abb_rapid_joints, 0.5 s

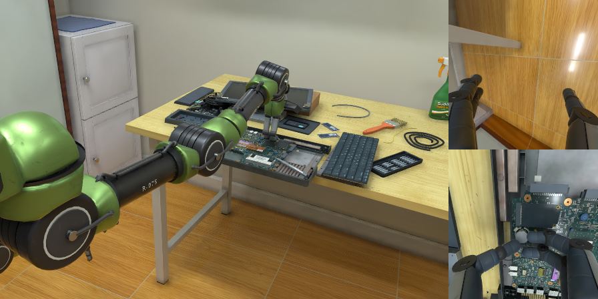R joints 6 79 32 11 -68 165, 874 -283 771, 7 1 -100, -99 -15 -8, 5, tips 0 -13 130, 12 14 131, -12 5 128. L joints 0 15 83 0 -109 0, 604 221 359, 48 0 -88, -88 0 -48, 126, tips 0 75 145, 12 -74 147, -12 -74 147. Torso joints 194. Camera -245 -687 1314, 80 41 -45, 47 -88 3
T_ROB_R: MoveAbsJ [6.1,79.3,31.8,11.1,-67.9,165.0], vmax, fine, tool0;
T_ROB_R: g_MoveTo 4.9;
T_ROB_R: Set_thumb [0.0,-12.8,129.7];
T_ROB_R: Set_index [11.5,13.6,131.0];
T_ROB_R: Set_middle [-11.5,4.9,128.5];
T_ROB_L: MoveAbsJ [0.0,15.0,82.6,0.0,-108.8,-0.1], vmax, fine, tool0;
T_ROB_L: g_MoveTo 126.1;
T_ROB_L: Set_thumb [0.0,75.2,145.4];
T_ROB_L: Set_index [11.5,-74.1,146.5];
T_ROB_L: Set_middle [-11.5,-74.1,146.5];
Set_torso [193.7];

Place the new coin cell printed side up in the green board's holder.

T_ROB_R: MoveAbsJ [6.1,78.6,32.2,11.1,-67.6,165.0], vmax, fine, tool0;
T_ROB_R: g_MoveTo 0.0;
T_ROB_R: Set_thumb [0.0,-7.3,126.4];
T_ROB_R: Set_index [11.5,6.0,126.6];
T_ROB_R: Set_middle [-11.5,5.0,128.5];
